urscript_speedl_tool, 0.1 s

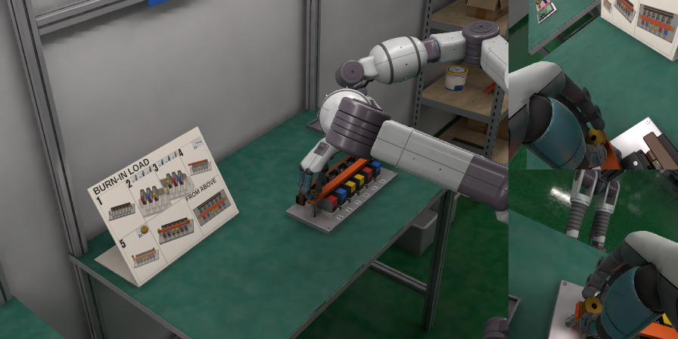R 364 1067 1797, 0 100 -1, 58 -1 -82, 17, tips 21 39 152, 34 76 154, 8 77 154. L 142 1065 1537, -1 100 1, 70 0 71, 17, tips 21 -37 152, 34 -74 154, 9 -74 154. Base. Camera 1176, -2 54 84, 100 3 0

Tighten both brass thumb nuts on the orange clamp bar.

speedl(in_tool([0.000, 0.000, 0.000, 0.02, -0.01, 1.56]), a=5) # right
rq_move(249) # right
set_thumb([0.000, 0.000, 0.000]) # right
set_index([0.000, 0.000, 0.000]) # right
set_middle([0.000, 0.000, 0.000]) # right
speedl(in_tool([0.000, 0.000, 0.000, -0.07, 0.05, 1.61]), a=5) # left
rq_move(251) # left
set_thumb([0.000, 0.000, 0.000]) # left
set_index([0.000, 0.000, 0.000]) # left
set_middle([0.000, 0.000, 0.000]) # left
set_base([0.000, 0.000, 0.00])
